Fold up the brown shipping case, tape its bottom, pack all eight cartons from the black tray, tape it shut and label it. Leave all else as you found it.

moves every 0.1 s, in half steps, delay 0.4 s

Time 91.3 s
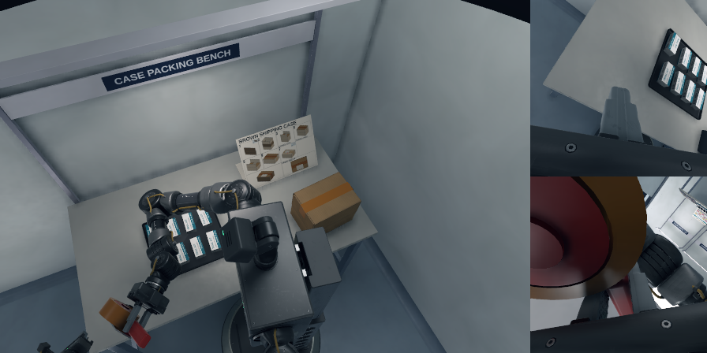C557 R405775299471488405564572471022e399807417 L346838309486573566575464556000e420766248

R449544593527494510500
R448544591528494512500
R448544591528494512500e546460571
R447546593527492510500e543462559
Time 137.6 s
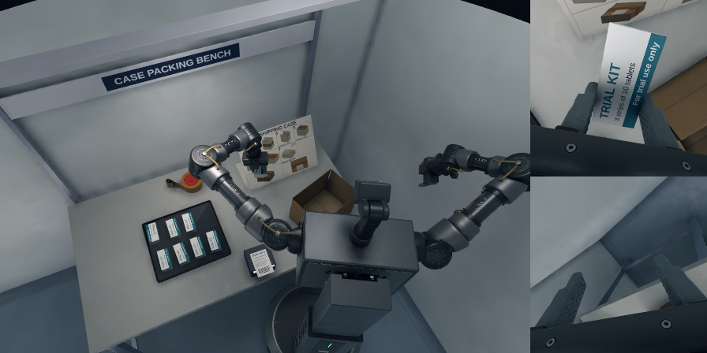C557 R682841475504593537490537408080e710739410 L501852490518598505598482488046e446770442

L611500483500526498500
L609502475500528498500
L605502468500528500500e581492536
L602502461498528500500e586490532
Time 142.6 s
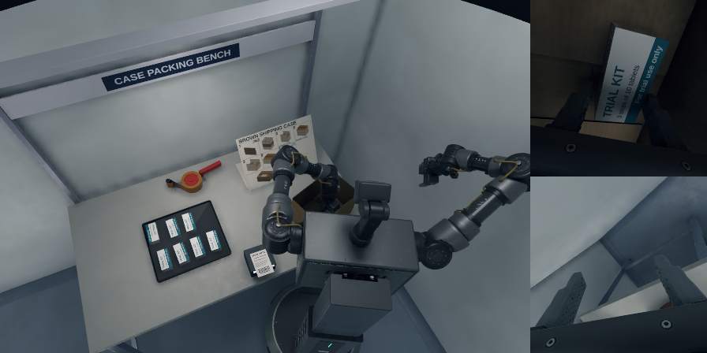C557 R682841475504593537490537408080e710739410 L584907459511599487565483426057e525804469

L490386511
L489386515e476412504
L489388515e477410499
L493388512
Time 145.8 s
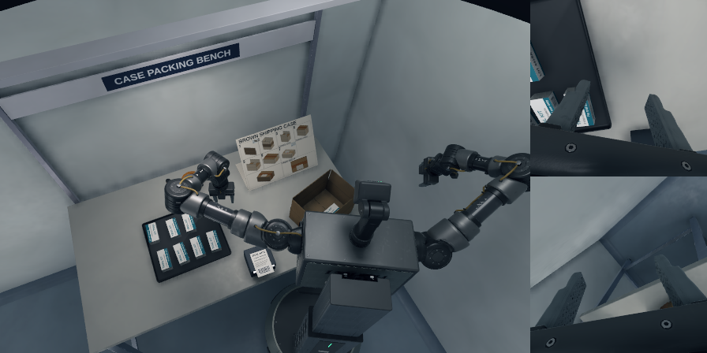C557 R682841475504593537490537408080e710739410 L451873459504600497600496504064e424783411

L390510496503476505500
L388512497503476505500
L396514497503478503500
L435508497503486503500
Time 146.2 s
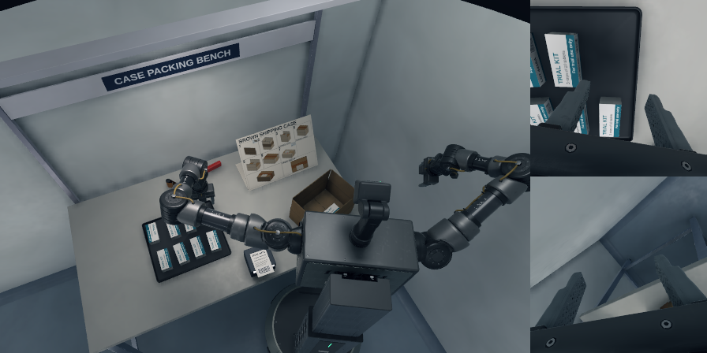C557 R682841475504593537490537408080e710739410 L428877458502600498598498521064e421786403

L476502502
hold
L503498503500500500500
hold
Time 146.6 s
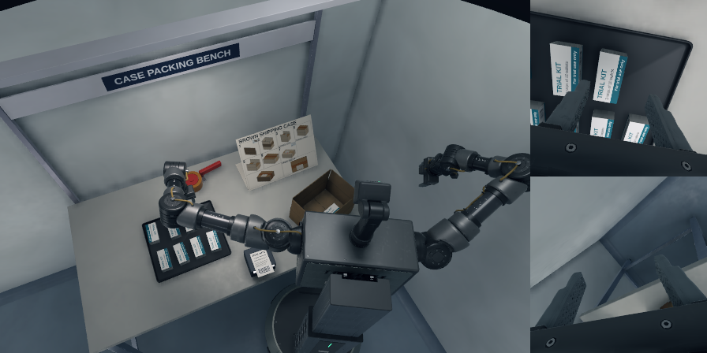C557 R682841474504593537490537408080e710739410 L409879456501600499594499535064e421787402

hold
L505538488
L512572474
L515590468
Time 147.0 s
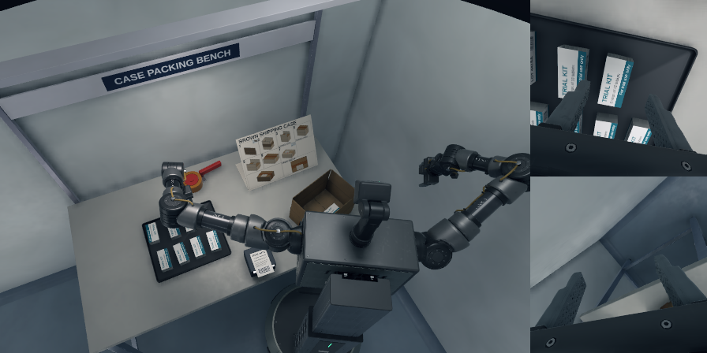C557 R682841474504593537490537408080e710739410 L408879457500600500593500536064e421787402

L511586470
L508574482
L504558491
L501550498
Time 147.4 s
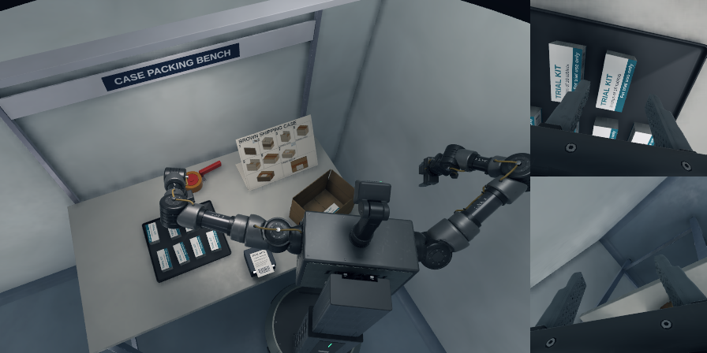C557 R682841474504593537490537408080e710739410 L410891453500600500593500536064e421789402

L502544500
L502526500
L502510500
L500500500
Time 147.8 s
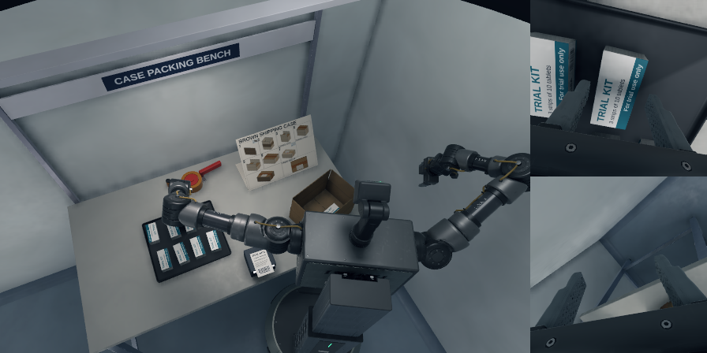C557 R682841475504593537490537408080e710739410 L411905450500600500593500536064e423793406

L500498500500500500474
hold
L500500500
hold
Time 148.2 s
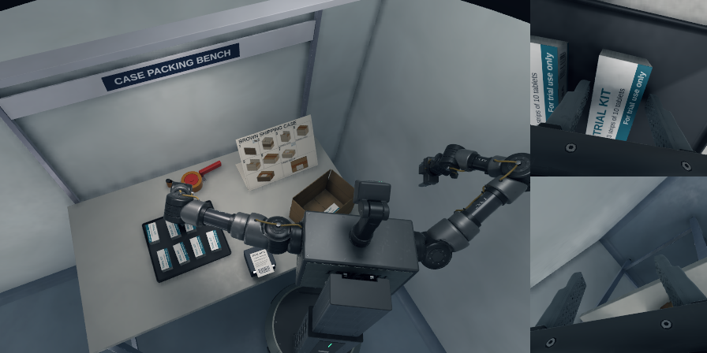C557 R682841475504593537490537408080e710739410 L411908451500600500593500536064e423794408

hold
hold
hold
hold
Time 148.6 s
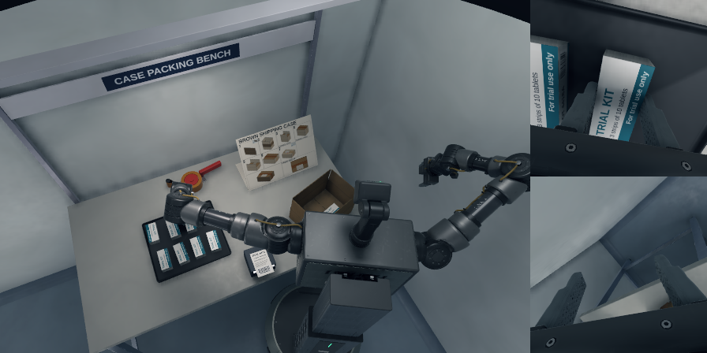C557 R682841475504593537490537408080e710739410 L411908451500600500593500536046e423794408

L501464498
L501428496
L500408498
L498412499
L498442500
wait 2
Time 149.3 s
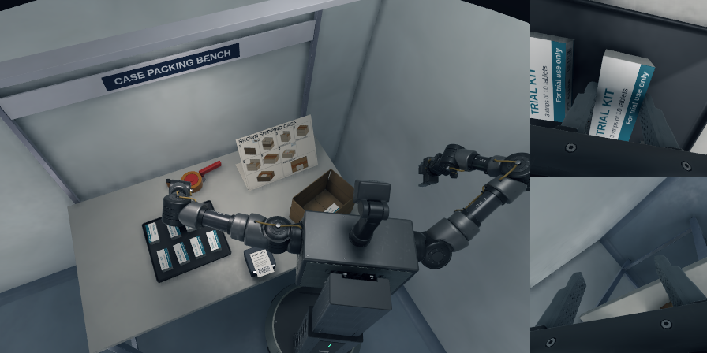C557 R682841475504593537490537408080e710739410 L411899450500600500593500536046e421791401

hold
hold
B497500495
B488500482
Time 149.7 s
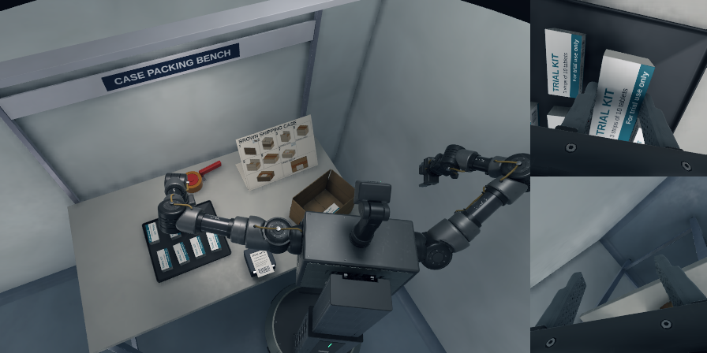C557 R682841474504593537490537408080e710739410 L411889450500600500593500536046e420789398

B478501467
R502496491 L503494497 B475501462
R503496489 B480501471
L500498498 B491500488
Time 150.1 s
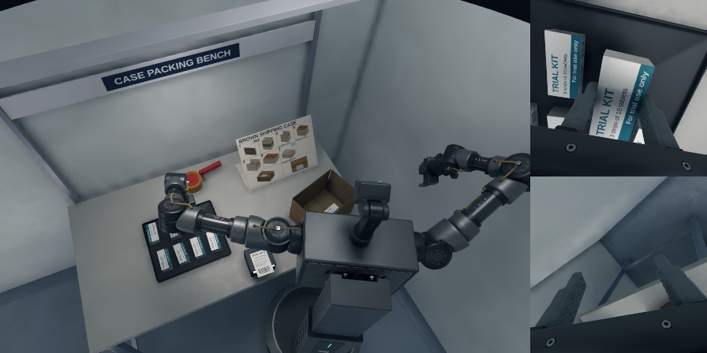C557 R682841474505593537490537408080e710739409 L411889451500600500594500535046e420789398

R497504511500500500500
hold
L499504504
hold
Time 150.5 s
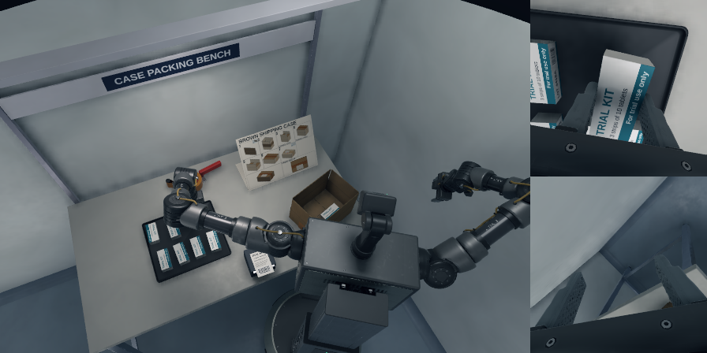C557 R693840452508593537481538409080e713739386 L420888456500600500597500526046e424789404

hold
hold
hold
hold
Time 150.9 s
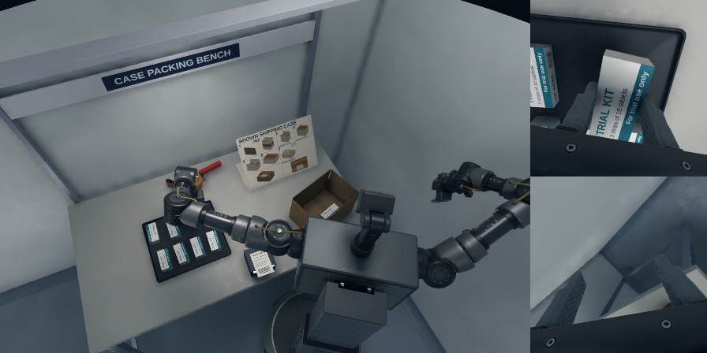C557 R692841454508593536481537409080e713739386 L420890458500600499597500526046e424789404

hold
L506494501500502500500
L539480517500510500500
L575468535498518499500
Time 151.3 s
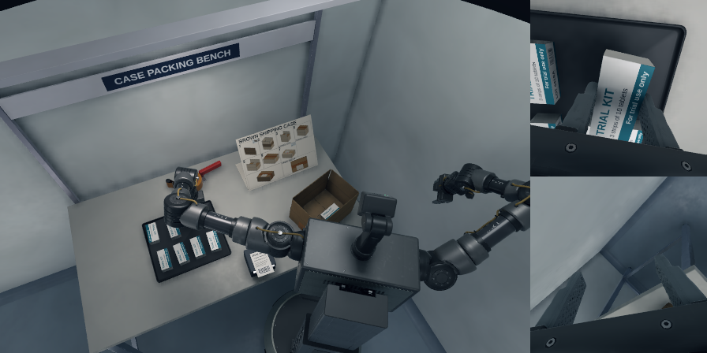C557 R692841453508593537481538409080e714739386 L420889457500600500597500526046e424789404

L595462545497522497500
L601462543497524497500
L605460540497524497500
L606460538497524497500
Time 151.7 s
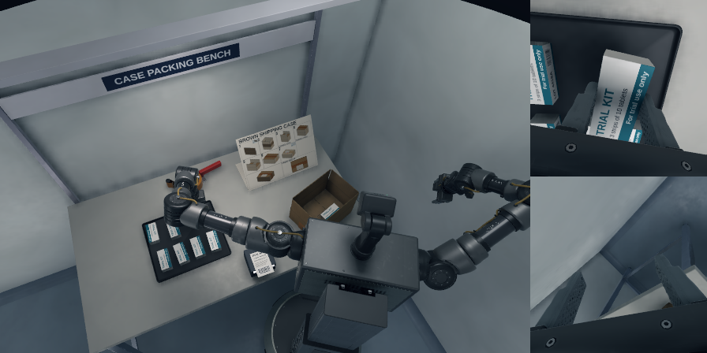C557 R692841453508593537481538409080e713739386 L423888458500600500597500523046e424789405

L607462533497522497500
L610464531497524497500e536478561
L613464526497524497500e540476562
L612466520499524496500e541472558
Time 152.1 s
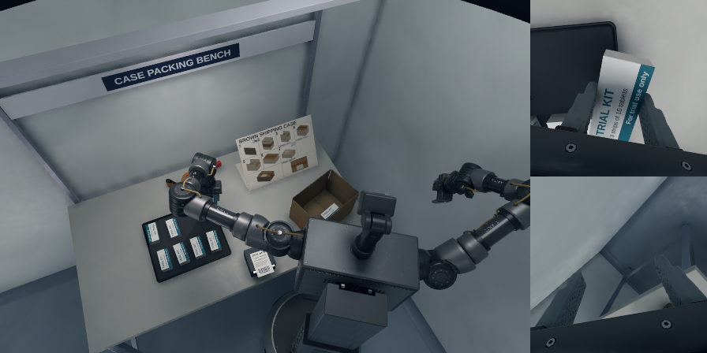C557 R692841453508593537480538409080e713739386 L444880467502600498600498506046e428787415

L613468509499522494500e544468555
L612468503497522495500e548464554
L612468495497524495500e554460553
L611468491499524496500e553466549
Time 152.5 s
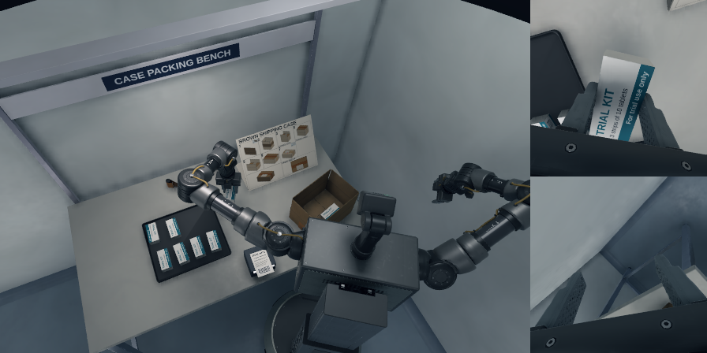C557 R692841453508593537481538409080e713739386 L466872474503600496599496490046e436783427

L610468485499524496500e555472546
L608470478499524494500e551478541
L608468471499524494500e555478540
L607466468499524494500e563476540
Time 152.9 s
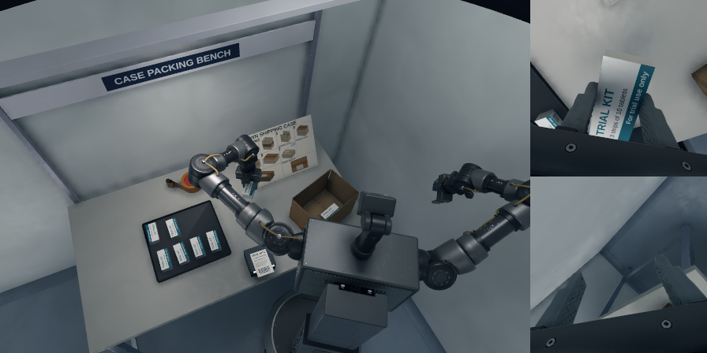C557 R692841453508593537480538409080e713739385 L493865475506600494595493471046e449774441

L609472465499524494500
L610476463499524494500
L609482459499524494500
L609486457499524494500
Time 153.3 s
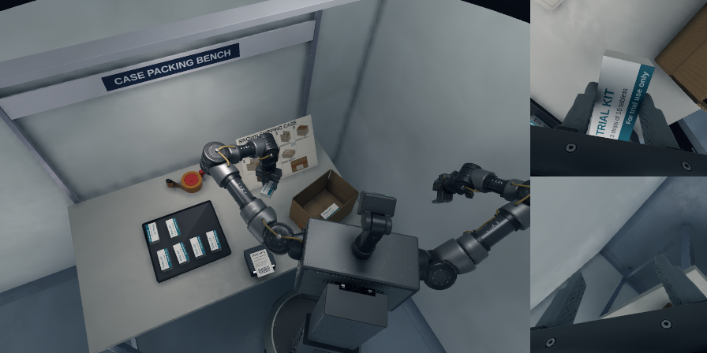C557 R692841453508593537480538409080e713739386 L513859471507599492590490457046e457770448

L608490455499522494500e589486534
L609492451499522494500
L607494449499524494500
L599498451499522496500
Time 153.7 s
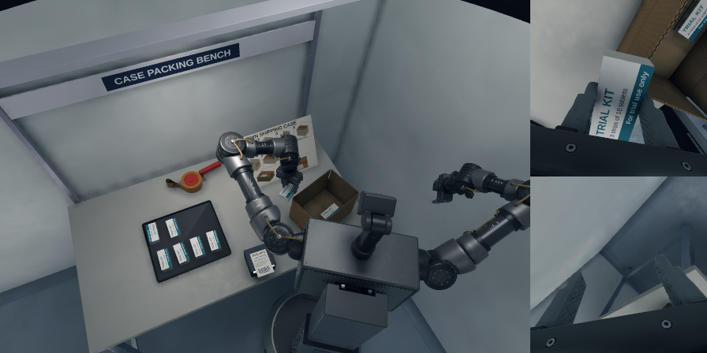C557 R692841453508593537480538409080e713739386 L535854463509599490581487442046e472767457

L564498468499514496500
L524498488
hold
hold
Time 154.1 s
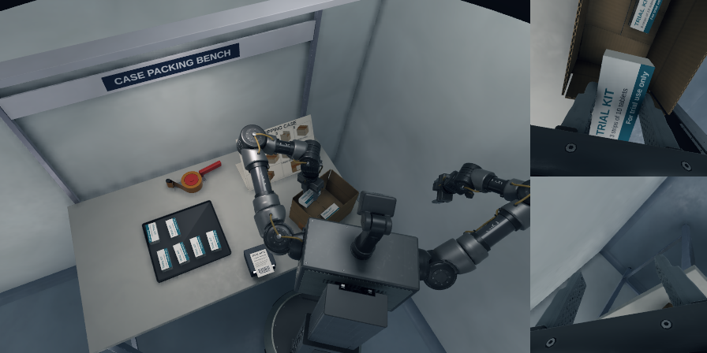C557 R692841453508593537480538409080e713739386 L561852452511599487568483428046e498765465

hold
hold
L502500500
L502500500
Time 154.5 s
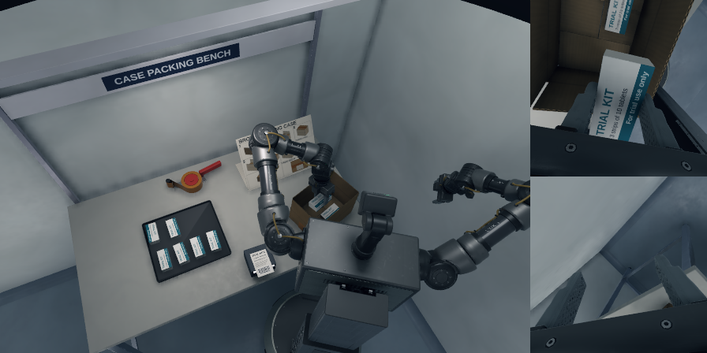C557 R692841453508593537480538409080e714739386 L566852449511598487565483426046e500765465

hold
L500500500
hold
hold
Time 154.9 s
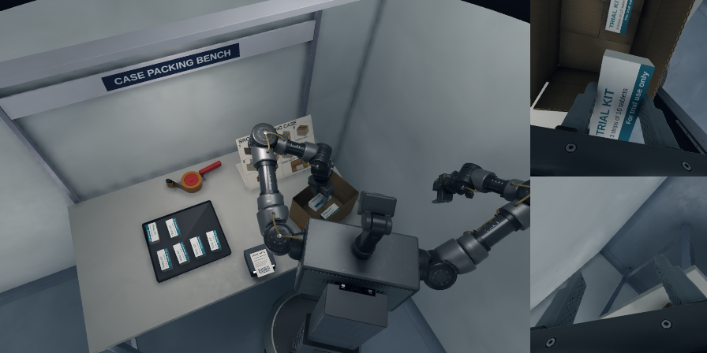C557 R692841453508593537480538409080e714739386 L566852449512598487565482426046e500765465

L500544502
L499588502e512560514
L502614500
L506612499502500500500
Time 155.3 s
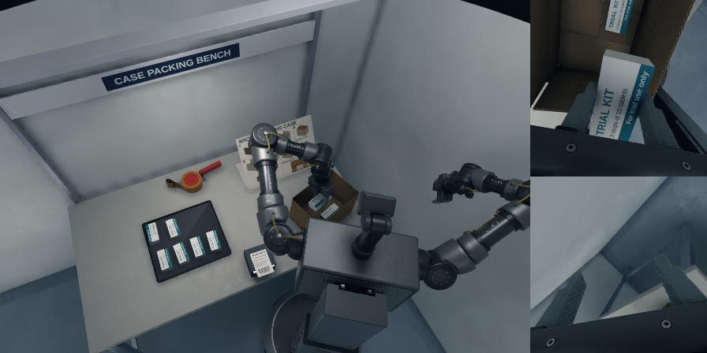C557 R692841453508593537480538409080e714739386 L567852449512598487565482426046e500765465

L509612494
L508614490
L509616485
L509608485e523580494
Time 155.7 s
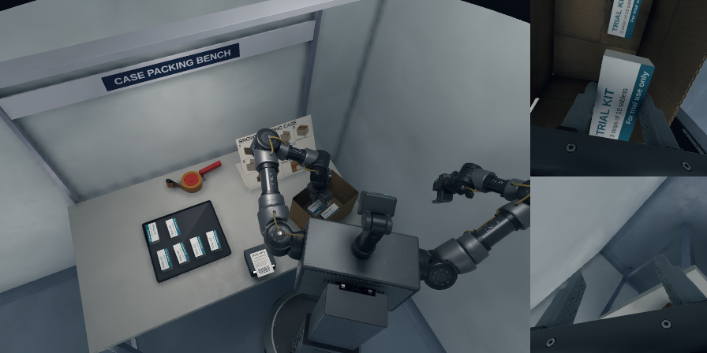C557 R692841453508593537480538409080e714739386 L567870450511598486565482426046e503775467

L508582490
L504552493
L503536495
L501530496500500500515
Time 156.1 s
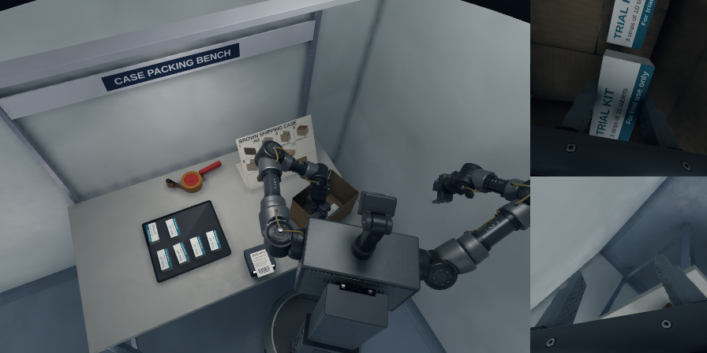C557 R692841453508593537480538409080e714739386 L569893447511598487565483426046e507795468

L501520498500500500511
hold
hold
hold
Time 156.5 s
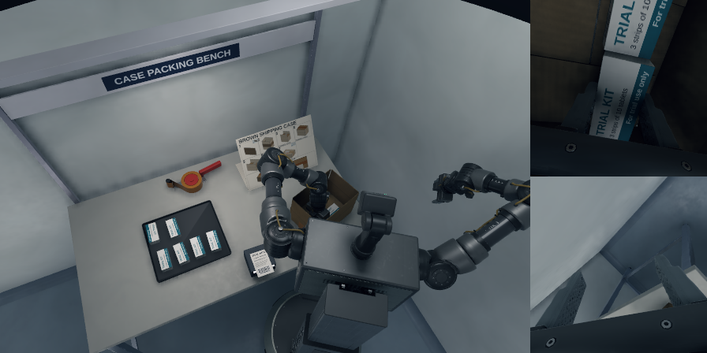C557 R692841453508593537480538409080e714739386 L570905446511598487565483426046e510804467

hold
hold
hold
L498500500
hold
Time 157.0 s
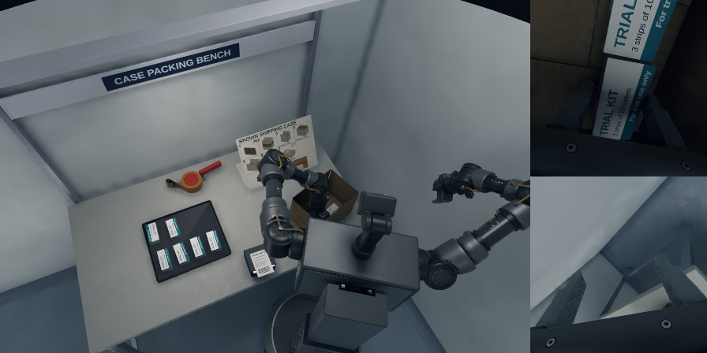C557 R692841453508593537480538409080e714739386 L570906446511599487565483426057e511806466

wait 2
L497454503
L493410506
L491386513
L488384511e479408507
L490386509e480404503
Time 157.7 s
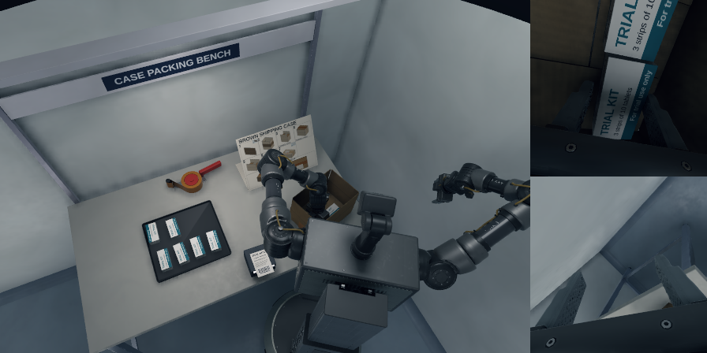C557 R692841453508593537480538409080e713739386 L570903446511598487565483426057e510804467

L489390507
L489388507
L482394509498498500507
L455412519499492502500
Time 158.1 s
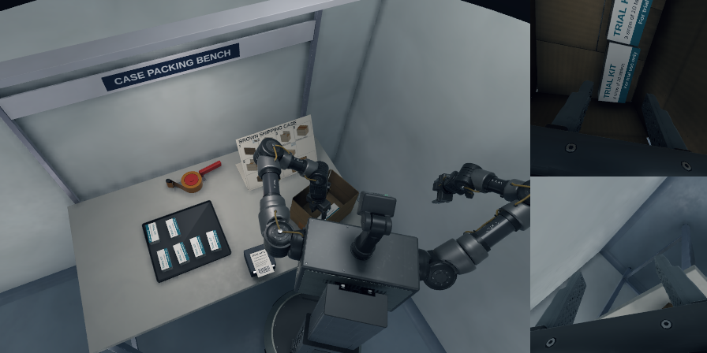C557 R692841453508593537480538409080e713739385 L568883448512599488565483426057e506791468

L426440533499486504500
L405472542499482504500
L396492546499480504500e408492469
L392502547499478504500e409498465
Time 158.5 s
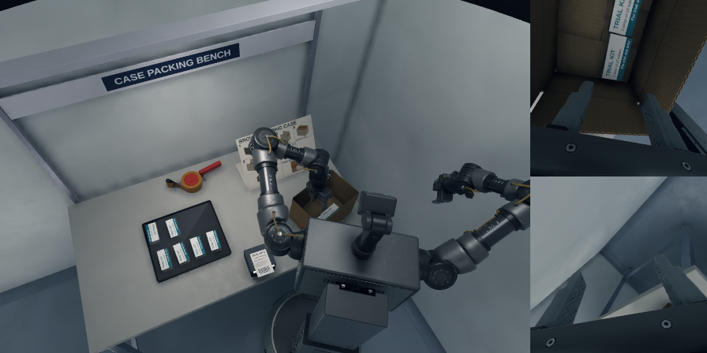C557 R693841453508593537480538409080e714739386 L563859451512599488567483427061e497770466

L395504542501480504500e412500462
L398504537501480506500
L396506536501480506500
L393508534501478504500
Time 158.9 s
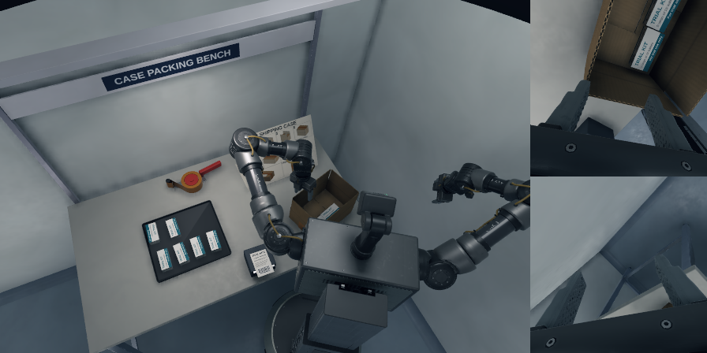C557 R692841453508593537481538409080e714739386 L545855459510599488575485436064e482767461

L391510535501476504500
L388512532501476506500
L388512530501476506500e443508454
L387512528501478506500
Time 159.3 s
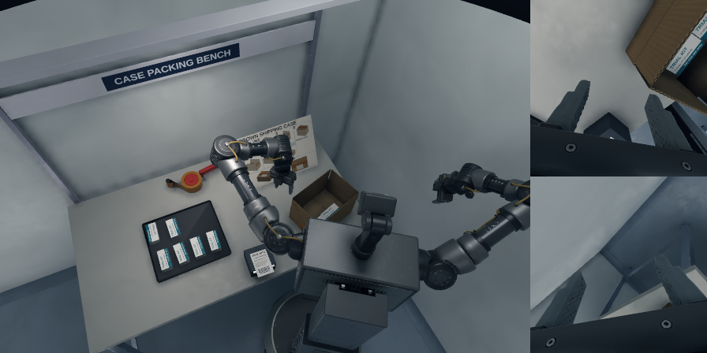C557 R692841453508593537480538409080e714739385 L523856466509599490584487448064e465768453

L387514526501478504500
L386516522501478504500
L385518518501476506500
L384518514501476506500
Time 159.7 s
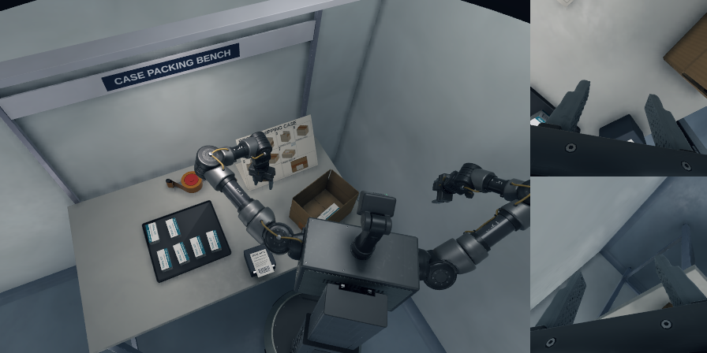C557 R692841453508593537481538409080e714739386 L497859474508599492593490465064e448772441

L385516510501476506500
L385516501501478504500e473510463
L386518495501478504500
L387518491503480503500
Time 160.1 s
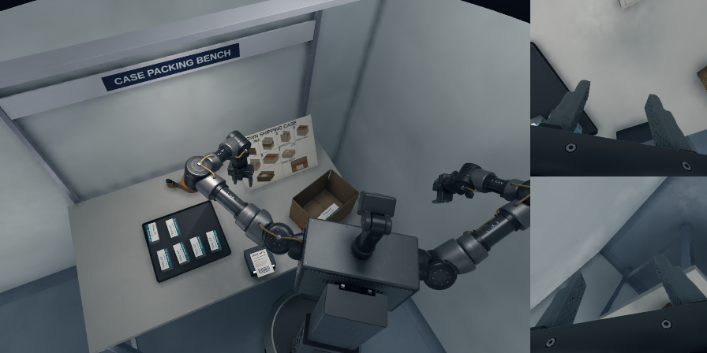C557 R692841453508593537481538409080e714739386 L473863477506600494598493481064e439776432

L386518487503480505500
L390518480503478505500
L392518473501478504500
L397518468501478504500
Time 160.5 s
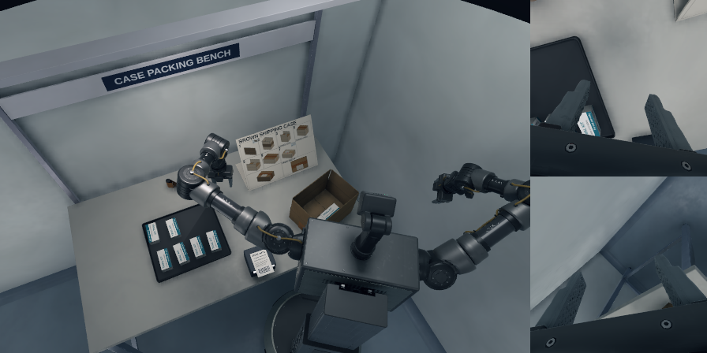C557 R692841453508593537480538409080e714739385 L452866477505600495600495495064e435778426

L399518465501478504500
L399522459503478503500
L401524456503478503500
L400524452503478503500
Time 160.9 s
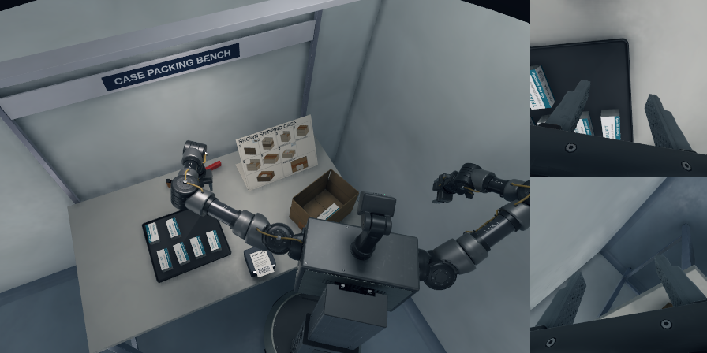C557 R692841453508593537481538409080e714739385 L429870472504600497599497510064e430782418

L402524452503478503500
L403526448501478504500
L411524448501480504500
L444514464501488504500
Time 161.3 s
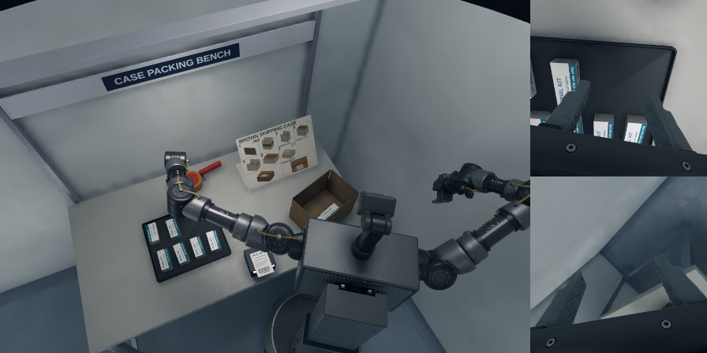C557 R692841453508593537481538409080e714739385 L408874463502600499597498526064e427785411

L478504485
hold
hold
hold
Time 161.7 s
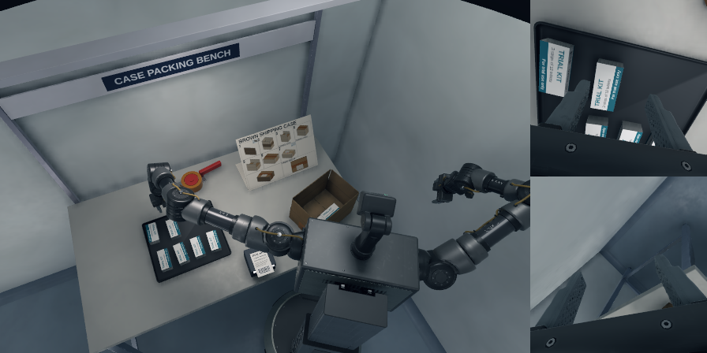C557 R692841453508593537481538409080e713739385 L388879452501600500591500541064e426789408

hold
L514532472
L527562444
L529576427
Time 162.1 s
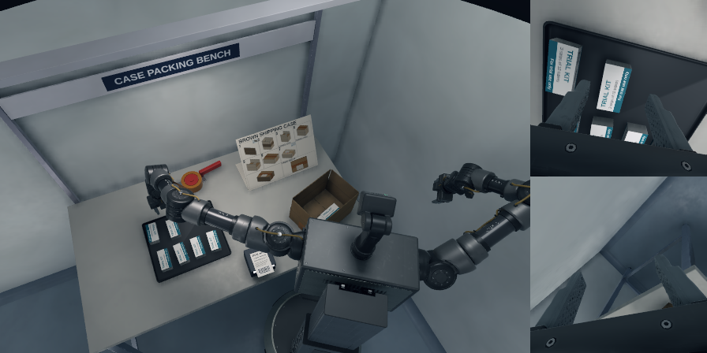C557 R692841453508593537480538409080e713739385 L388879452500600500591500541064e425789408

L530576429
L523570449e491500471
L515566470e501500504
L507562488
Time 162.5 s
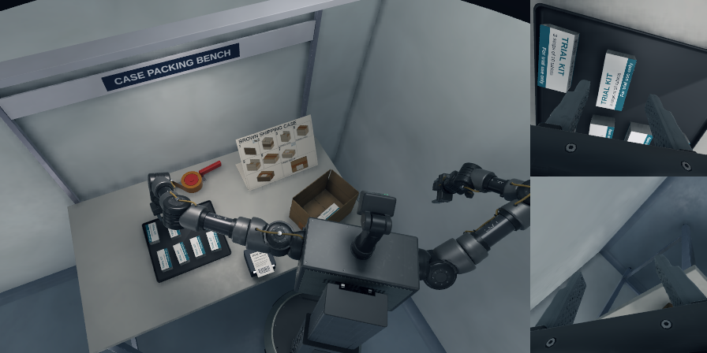C557 R692841453508593537481537409080e713739385 L391888445500600500591501540064e423790401

L505556497
L502534501
L500512500
hold
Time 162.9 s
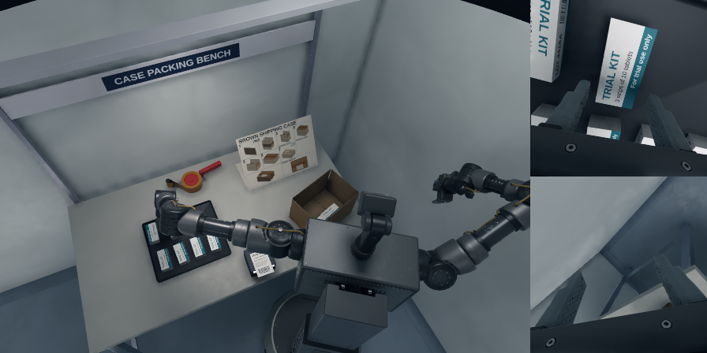C557 R692841453508593537480538409080e714739386 L395904435500600500591500541064e422792397

L500498498502500500474
L500498500
L500500500500500500500
hold
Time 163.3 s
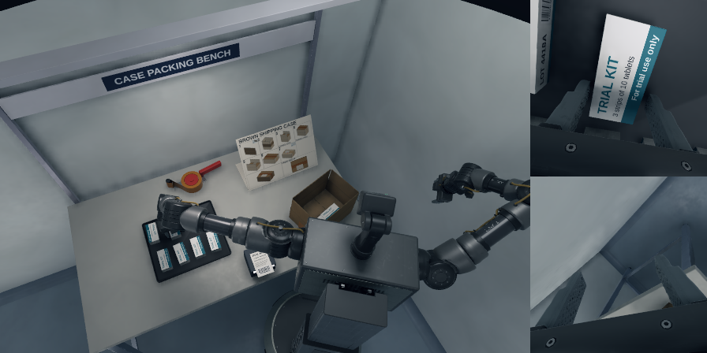C557 R692841453508593537481538409080e714739386 L396908435500600500591500541064e423793401

hold
hold
hold
hold
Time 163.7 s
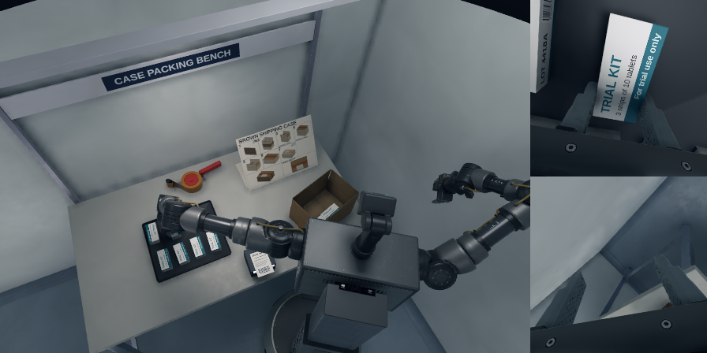C557 R692841453508593537480538409080e714739386 L396908435500600500591500541046e423793400

L499464502
L497428503
L498408500
L501412498
L503444497
L502480500
L500498502
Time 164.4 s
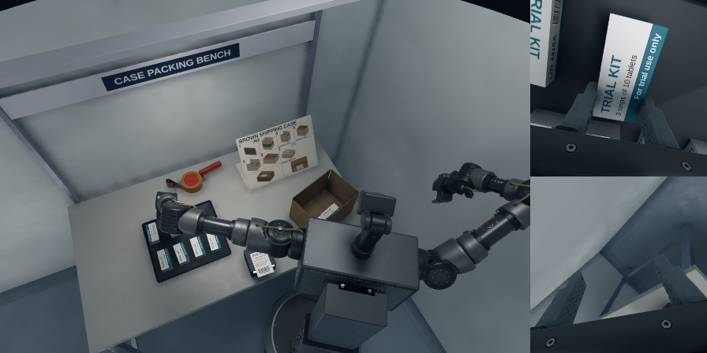C557 R692841453508593537481537409080e714739386 L395901436500600501591500541046e422791395

hold
hold
B503500505
B513500519
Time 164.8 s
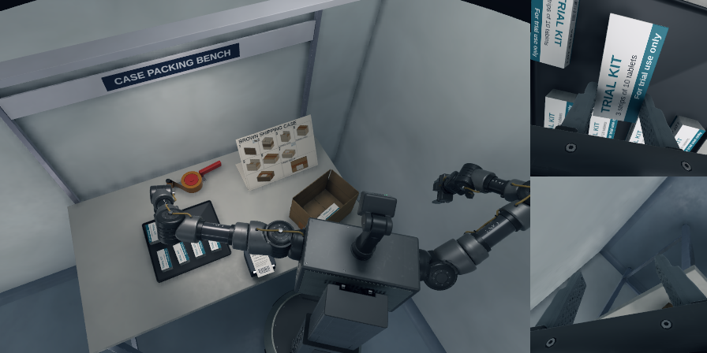C557 R692841453508593537480538409080e714739386 L396889435500600500591500541046e420789388

L498500500 B523501533
R498504511 B525501539
R497504511 B519501530
R498498499
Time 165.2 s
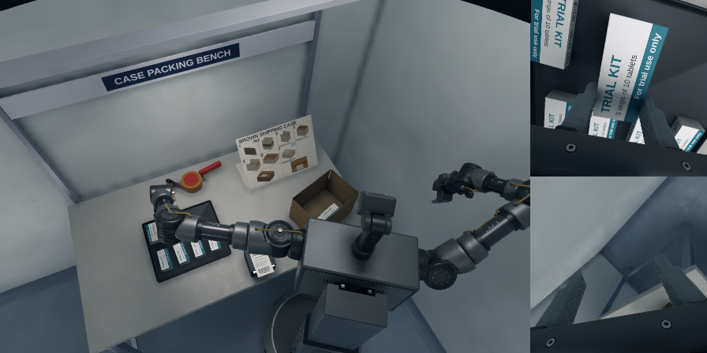C557 R692841453508593537481538409080e713739387 L395889435500600500591500541046e420789388

R502494485 L502496491
hold
hold
hold
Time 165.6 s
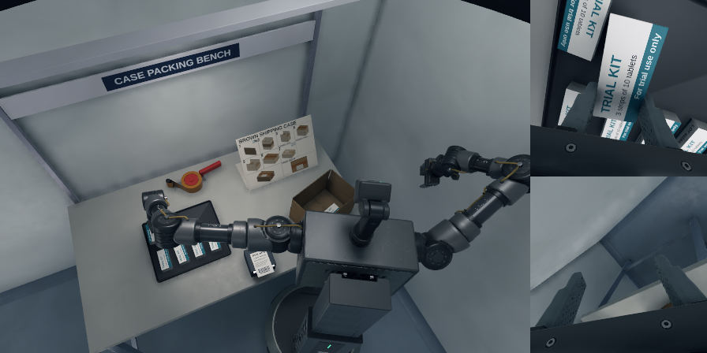C557 R681842477504593537490537408080e709739411 L388890427500600500587500550046e418789382

hold
hold
hold
hold
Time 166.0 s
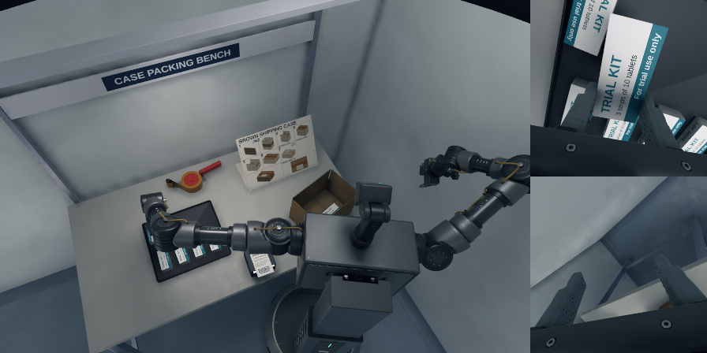C557 R682841474504593538490538408080e710739410 L389889426500600501587500550046e418789382

hold
L528498540501506498500
L558496576503512495500
L577494594503516495500
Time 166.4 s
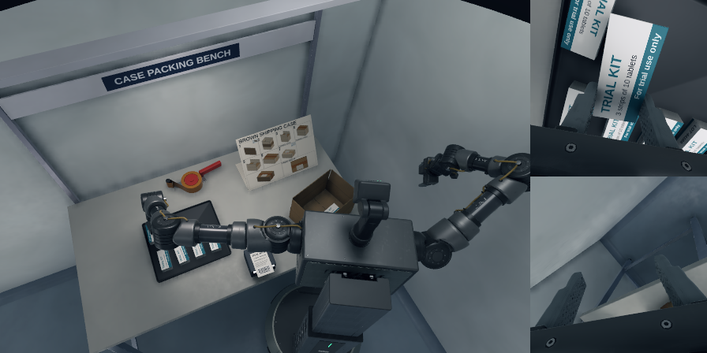C557 R682841474504593537490538408080e710739410 L388890427500600500587500550046e418789382

L578492592503516495500
L577492588505516495500
L577490586505516495500
L578488584505518495500
